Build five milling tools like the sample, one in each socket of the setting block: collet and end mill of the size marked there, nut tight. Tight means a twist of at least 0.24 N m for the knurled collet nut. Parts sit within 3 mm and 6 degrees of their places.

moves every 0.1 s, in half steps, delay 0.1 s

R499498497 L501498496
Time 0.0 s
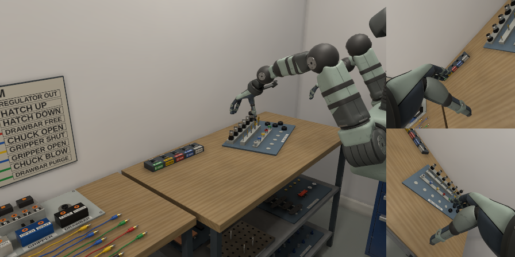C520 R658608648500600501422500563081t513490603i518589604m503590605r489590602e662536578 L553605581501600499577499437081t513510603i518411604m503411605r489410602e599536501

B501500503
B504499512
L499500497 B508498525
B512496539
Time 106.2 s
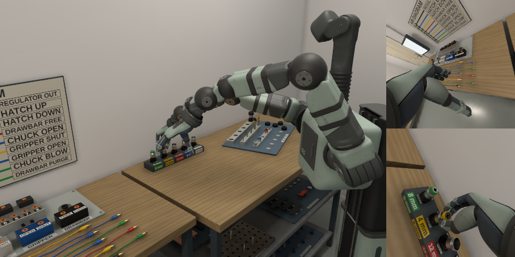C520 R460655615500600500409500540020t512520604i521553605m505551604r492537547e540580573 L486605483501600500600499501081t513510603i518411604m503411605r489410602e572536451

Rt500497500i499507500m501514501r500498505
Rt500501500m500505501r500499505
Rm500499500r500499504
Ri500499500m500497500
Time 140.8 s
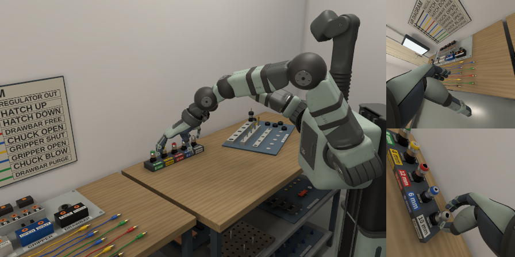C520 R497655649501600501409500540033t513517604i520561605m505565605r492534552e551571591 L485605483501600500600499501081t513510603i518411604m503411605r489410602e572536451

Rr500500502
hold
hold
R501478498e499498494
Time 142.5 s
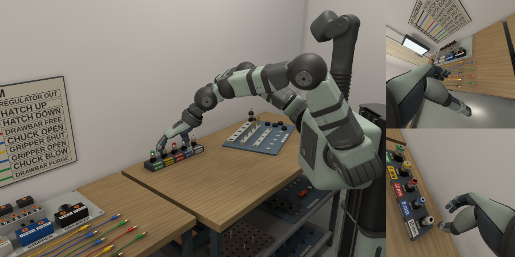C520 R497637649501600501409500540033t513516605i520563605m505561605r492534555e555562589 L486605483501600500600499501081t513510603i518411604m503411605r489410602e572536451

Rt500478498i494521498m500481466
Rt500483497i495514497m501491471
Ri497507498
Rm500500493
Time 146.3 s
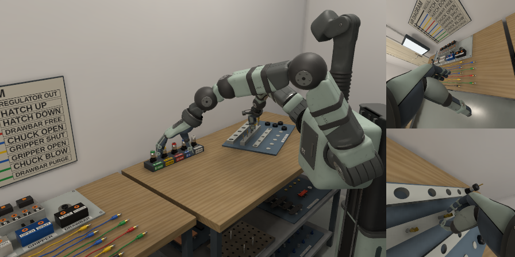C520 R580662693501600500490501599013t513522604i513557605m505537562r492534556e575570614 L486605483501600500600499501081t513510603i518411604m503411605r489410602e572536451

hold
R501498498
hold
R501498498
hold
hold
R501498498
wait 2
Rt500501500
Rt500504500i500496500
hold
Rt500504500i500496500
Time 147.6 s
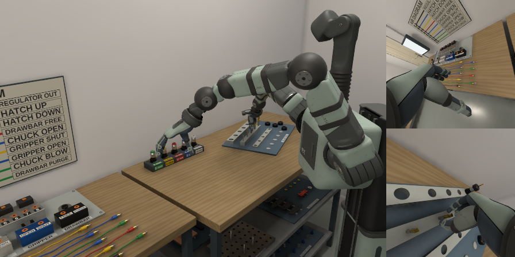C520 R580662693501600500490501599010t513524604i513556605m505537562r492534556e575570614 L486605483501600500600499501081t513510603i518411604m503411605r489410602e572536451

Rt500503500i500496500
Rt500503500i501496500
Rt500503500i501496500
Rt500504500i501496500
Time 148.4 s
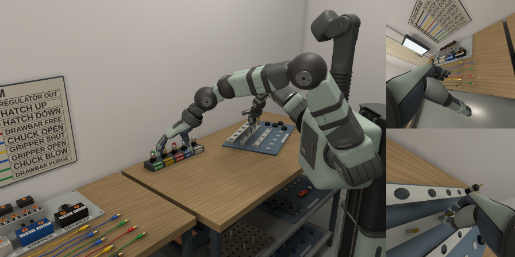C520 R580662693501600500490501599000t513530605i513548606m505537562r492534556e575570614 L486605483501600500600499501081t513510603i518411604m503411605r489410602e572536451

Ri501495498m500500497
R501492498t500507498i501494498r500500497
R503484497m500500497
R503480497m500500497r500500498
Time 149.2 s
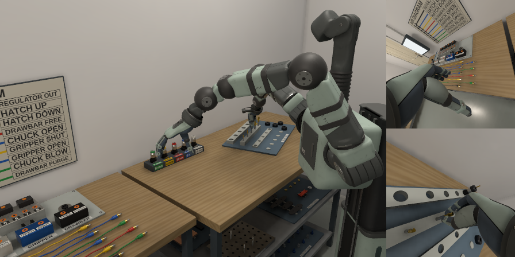C520 R580659693501600500490501599000t512531604i514547605m505537556r492535550e575569613 L486605483501600500600499501081t513510603i518411604m503411605r489410602e572536451

hold
hold
hold
hold
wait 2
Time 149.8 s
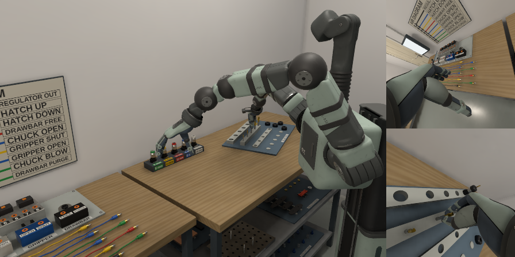C520 R580659693501600500490501599000t512531604i514547605m505537556r492535550e575569613 L486605483501600500600499501081t513510603i518411604m503411605r489410602e572536451

R501478498
R500458497
R489444488502498501500
R474444479500494500500
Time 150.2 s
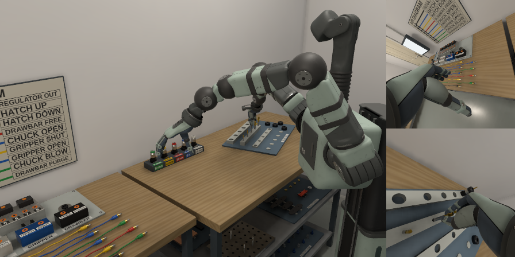C520 R579654693501600500490500599000t512531604i514547605m505537556r492535550e575566612 L486605483501600500600499501081t513510603i518411604m503411605r489410602e572536451

R446458462500488500500
R422474444500482500500
R405486433500478500500e450484444
R396488428500476500500
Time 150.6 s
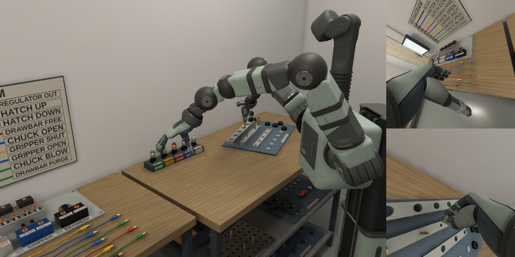C520 R567646684501600500480500598000t512531604i514547605m505537556r492535550e570560603 L486605483501600500600499501081t513510603i518411604m503411605r489410602e572536451

R396488426500474500500
R397488427500474500500
R397488427500476500500
R397488427500476500500
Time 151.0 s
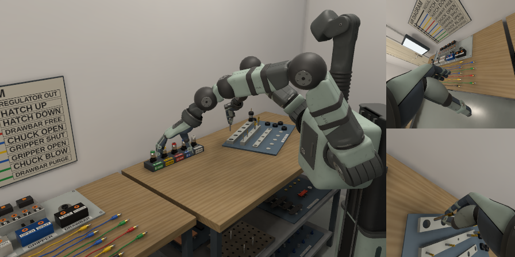C520 R544645669501600500463500593000t512531604i514547605m505537556r492535550e560557590 L486605483501600500600499501081t513510603i518411604m503411605r489410602e572536451

R394488427499476502500
R396488428499476502500
R397488427500476500500e472510449
R397486427500474500500
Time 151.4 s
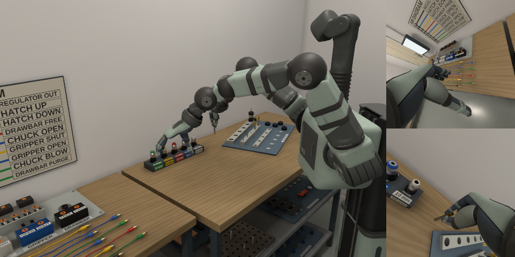C520 R521643654501600500447500585000t512531604i514547605m505537556r492535550e555556579 L486605483501600500600499501081t513510603i518411604m503411605r489410602e572536451

R397488427500474500500
R394488427499476502500
R394488427499476502500
R396488428502476501500
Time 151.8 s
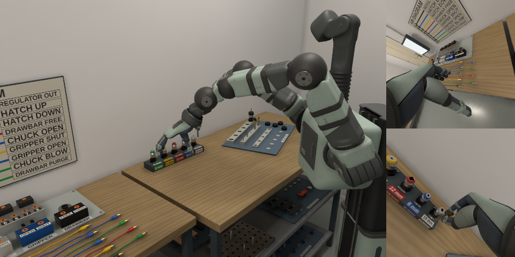C520 R499641639501600500433501574000t512531604i514547605m505537556r492535550e550558570 L486605483501600500600499501081t513510603i518411604m503411605r489410602e572536451

R394490427502474501500
R393490426500474500500
R394490427500476500500
R397490430499476502500
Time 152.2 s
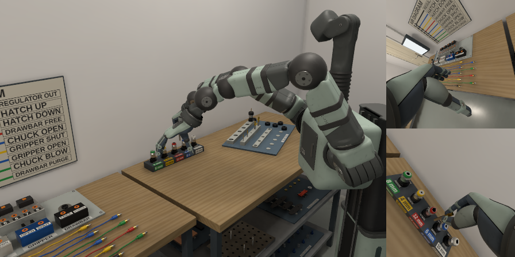C520 R476639624501600500420501560000t512531604i514547605m505537556r492535550e546562566 L486605483501600500600499501081t513510603i518411604m503411605r489410602e572536451

R399490428500476503500
R400492429500476503500
R414498438500480500500
R434502454500484500500
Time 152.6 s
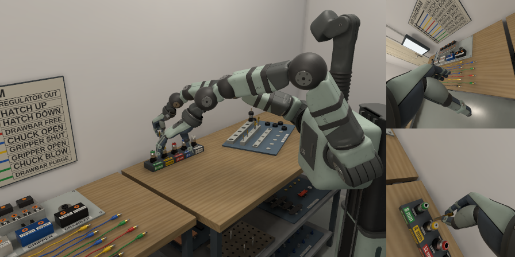C520 R455638609501600501411500546000t512531604i514547605m505537556r492535550e542572568 L486605483501600500600499501081t513510603i518411604m503411605r489410602e572536451

R463510473500490503500t502506498
R487516487
R501510493
R504502495
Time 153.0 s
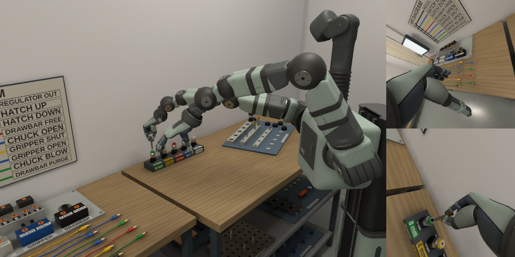C520 R447641604501600500409500541000t513531604i514547605m505537556r492535550e540584573 L486605483501600500600499501081t513510603i518411604m503411605r489410602e572536451

hold
hold
hold
hold
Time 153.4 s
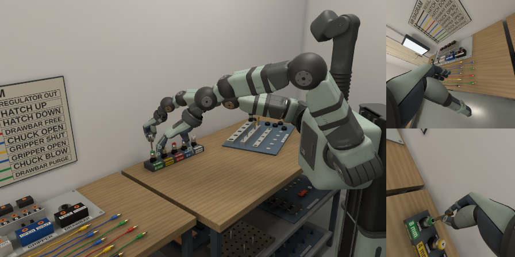C520 R447641604500600500409500541000t513531604i514547605m505537556r492535550e539585574 L486605483501600500600499501081t513510603i518411604m503411605r489410602e572536451

R508496496
R510496498
R508496496
Rt500505498
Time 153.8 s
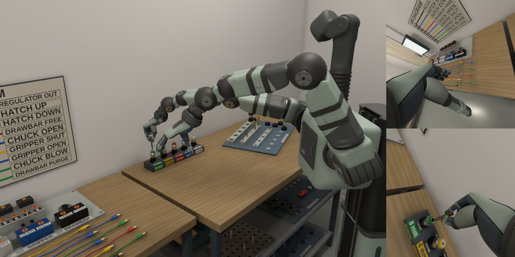C520 R448641604500600500409500541000t513531604i514547605m505537556r492535550e540584573 L486605483501600500600499501081t513510603i518411604m503411605r489410602e572536451

hold
R505498497
hold
hold
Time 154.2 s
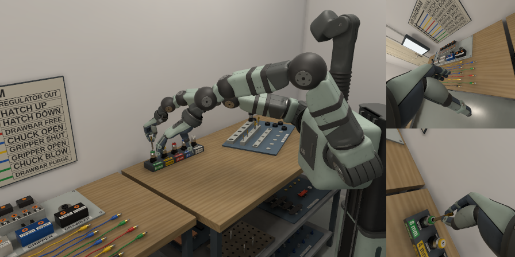C520 R448641604500600501409500541000t513531604i514547605m505537556r492535550e540583573 L486605483501600500600499501081t513510603i518411604m503411605r489410602e572536451

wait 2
R503502497
R503506497
R503506497
hold
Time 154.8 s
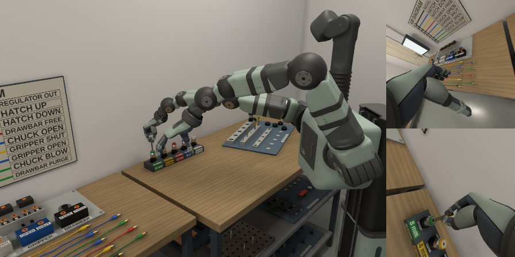C520 R447642604500600500409500541000t513531604i514547605m505537556r492535550e539584573 L486605483501600500600499501081t513510603i518411604m503411605r489410602e572536451

hold
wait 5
R507498498
R507500498
R504500498
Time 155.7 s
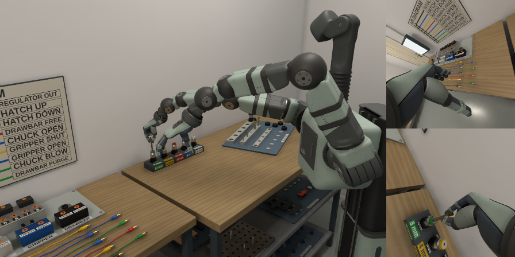C520 R447642604500600500409500541000t513531604i514547605m505537556r492535550e539585573 L486605483501600500600499501081t513510603i518411604m503411605r489410602e572536451

R504502498
R504502501
hold
R505498497
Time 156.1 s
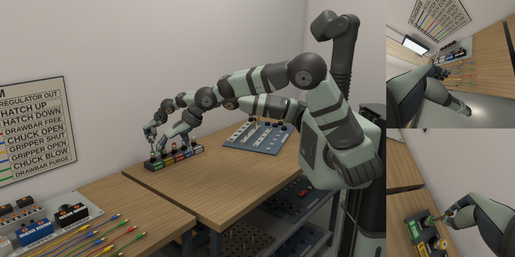C520 R447643605500600500409500541000t513531604i514547605m505537556r492535550e539586574 L486605483501600500600499501081t513510603i518411604m503411605r489410602e572536451

hold
hold
hold
R504498498
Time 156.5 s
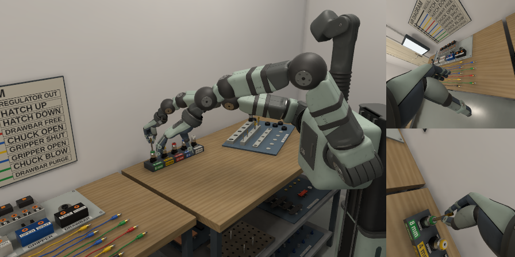C520 R447643605500600500409500541000t513531604i514547605m505537556r492535550e539586574 L486605483501600500600499501081t513510603i518411604m503411605r489410602e572536451

hold
hold
hold
R508504496
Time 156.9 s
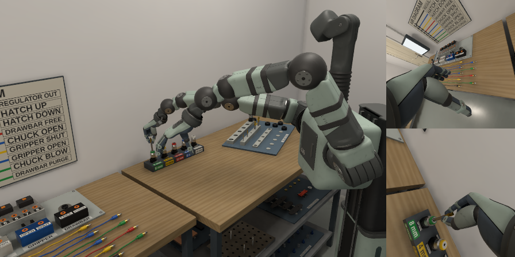C520 R447643605500600500409500541000t513531604i514547605m505537556r492535550e539586574 L486605483501600500600499501081t513510603i518411604m503411605r489410602e572536451

R509510495
R509518495t499506499i501494498
R507522495
R507526495
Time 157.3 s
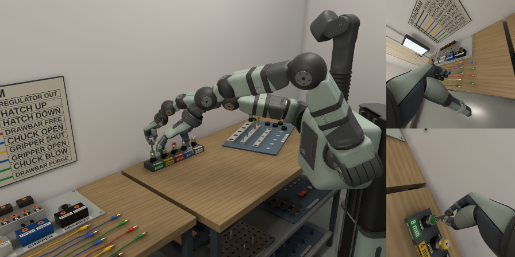C520 R448646605500600500409500541000t513531604i514547605m505537556r492535550e539586573 L486605483501600500600499501081t513510603i518411604m503411605r489410602e572536451

R505524497
R505516497
hold
Rt501504499i500496499
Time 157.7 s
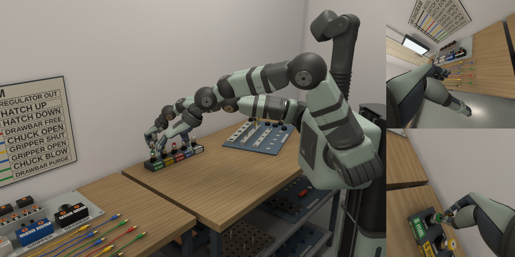C520 R448651604500600500409500541000t512531605i514547605m505537556r492535550e539588573 L486605483501600500600499501081t513510603i518411604m503411605r489410602e572536451

Rt502504499m500500501
hold
Rt501503499i501497499
Rt499501500i500499500m500500499
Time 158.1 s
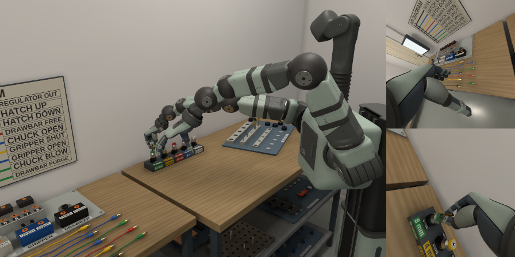C520 R448651604500600501409500541000t512531605i513547605m505537557r492535550e539588572 L486605483501600500600499501081t513510603i518411604m503411605r489410602e572536451

Rt499500500i500501500m500500499
Rt500499500
Rt500499500i500501500
Rt500499500i500502500
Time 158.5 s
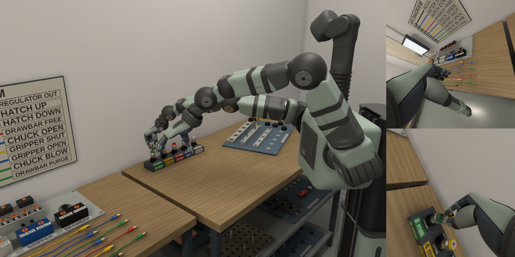C520 R448651604500600500409500541001t512529605i514548606m505537556r492535550e539588573 L486605483501600500600499501081t513510603i518411604m503411605r489410602e572536451

Rt500496500i499505500
Rt500493500i499508500m500500502r500499502
Rt501493500m500501503r500499504
Rm500501503r500499504
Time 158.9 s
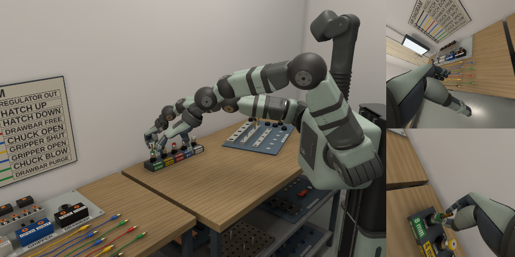C520 R448651604500600500409500541009t512524605i513554606m505537557r492534551e539588573 L486605483501600500600499501081t513510603i518411604m503411605r489410602e572536451

Rm500500502r500500503
Rm500500502
Rr500500501
hold
Rm500500501
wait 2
R504478498m500499501
